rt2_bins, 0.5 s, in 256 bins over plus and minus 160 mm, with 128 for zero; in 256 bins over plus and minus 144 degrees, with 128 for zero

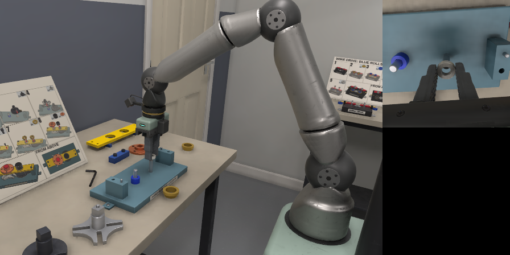R 530 32 942, 0 0 -100, 0 -100 0, 25. Camera 52 833 1360, 38 -86 -33, -90 -43 8

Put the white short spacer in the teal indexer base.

0 128 128 122 128 128 128 209
